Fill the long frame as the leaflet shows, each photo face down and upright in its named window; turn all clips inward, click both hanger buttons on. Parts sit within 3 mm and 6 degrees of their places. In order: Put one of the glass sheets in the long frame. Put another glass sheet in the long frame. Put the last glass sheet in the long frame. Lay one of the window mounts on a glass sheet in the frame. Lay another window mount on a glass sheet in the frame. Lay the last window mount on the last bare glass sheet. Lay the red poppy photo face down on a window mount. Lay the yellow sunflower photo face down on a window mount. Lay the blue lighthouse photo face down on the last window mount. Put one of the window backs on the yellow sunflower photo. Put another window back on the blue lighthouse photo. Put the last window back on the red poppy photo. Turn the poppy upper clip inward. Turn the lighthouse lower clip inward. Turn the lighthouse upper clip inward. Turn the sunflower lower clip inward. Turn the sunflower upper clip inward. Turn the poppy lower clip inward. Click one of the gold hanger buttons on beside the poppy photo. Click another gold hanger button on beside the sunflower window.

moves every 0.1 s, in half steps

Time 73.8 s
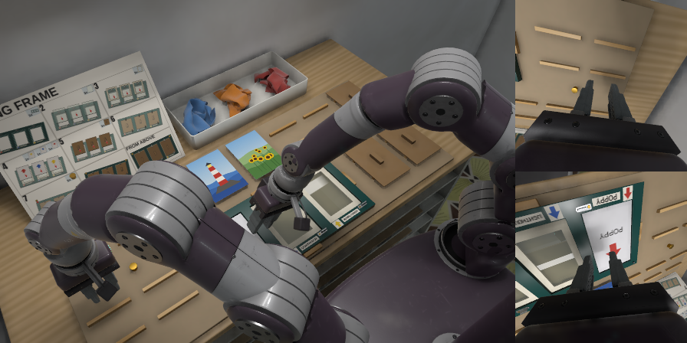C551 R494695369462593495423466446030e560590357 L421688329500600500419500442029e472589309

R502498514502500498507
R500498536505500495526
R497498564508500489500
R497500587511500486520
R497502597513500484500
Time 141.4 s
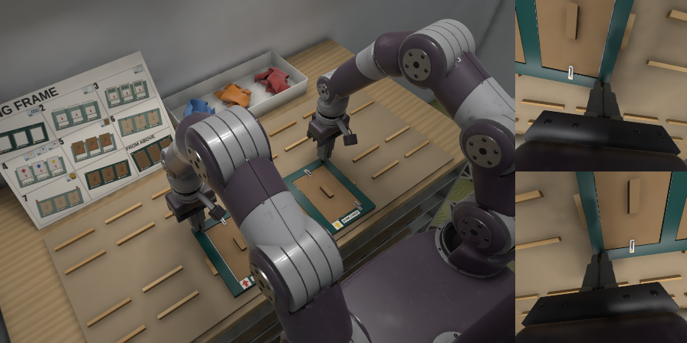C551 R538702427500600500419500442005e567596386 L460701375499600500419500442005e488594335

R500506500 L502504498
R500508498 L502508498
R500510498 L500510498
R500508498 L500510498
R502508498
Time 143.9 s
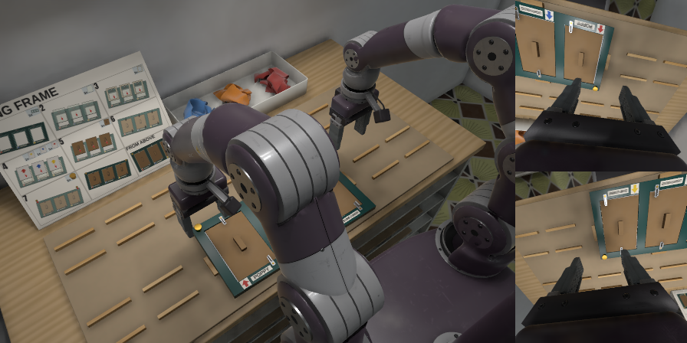C551 R547672415500600500419500442070e581578367 L470672358500600500419500442070e503575313

hold
hold
hold
hold
hold
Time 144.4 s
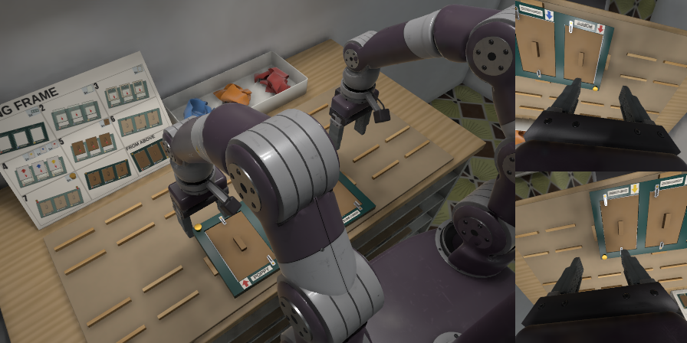C551 R547672415500600500419500442070e581578367 L470672358500600500419500442070e503575313

hold
hold
hold
hold
hold
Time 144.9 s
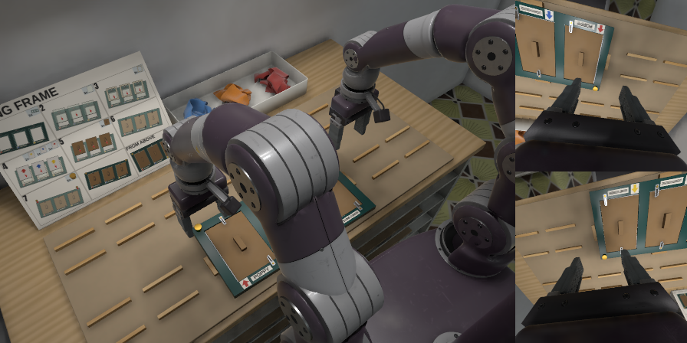C551 R547672415500600500419500442070e581578367 L470672358500600500419500442070e503575313

done
